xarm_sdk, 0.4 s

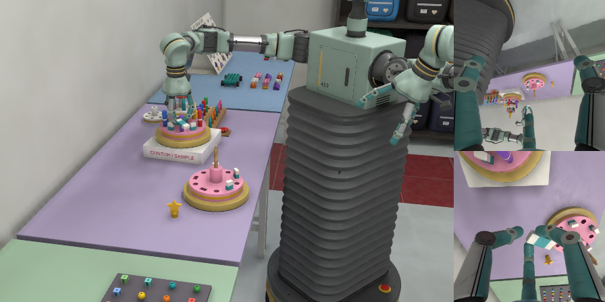R 570 -252 202, -1 -1 -100, -9 100 0, 23, tips 0 -19 146, 18 9 146, -18 9 146. L 324 380 341, 17 -39 -91, 61 76 -21, 142, tips 0 82 147, 71 -41 147, -71 -41 147. Base. Camera 1384 1116 831, -54 -73 -43, -80 59 1
right.set_servo_cartesian([570.3, -251.7, 202.1, -179.7, -0.5, -174.7])
right.set_gripper_position(140)
right.move_thumb(0.0, -19.4, 145.8)
right.move_index(17.7, 9.4, 146.5)
right.move_middle(-17.6, 9.0, 146.5)
left.set_servo_cartesian([323.7, 379.8, 341.4, -166.7, 21.5, 146.0])
left.set_gripper_position(850)
left.move_thumb(0.0, 82.0, 146.6)
left.move_index(71.1, -41.0, 146.5)
left.move_middle(-71.1, -41.1, 146.5)
base.move(0.0, 0.0, 0.0)

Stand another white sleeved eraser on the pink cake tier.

right.set_servo_cartesian([605.6, -189.2, 70.8, -179.9, -0.1, -160.6])
right.set_gripper_position(119)
right.move_thumb(0.0, -19.7, 145.6)
right.move_index(14.8, 8.8, 145.6)
right.move_middle(-14.7, 8.5, 145.6)
left.set_servo_cartesian([323.9, 380.5, 341.2, -166.6, 21.5, 146.0])
